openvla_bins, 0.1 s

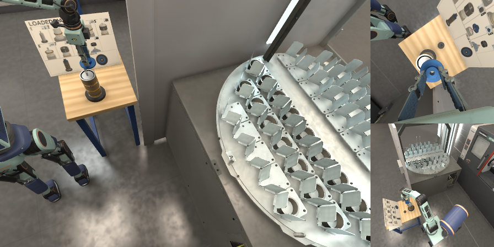R -483 -317 968, -15 46 88, -10 -89 44, 37. Base. Camera 1032, 14 -46 -88

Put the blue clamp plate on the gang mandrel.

125 133 126 129 128 128 50 128 128 128
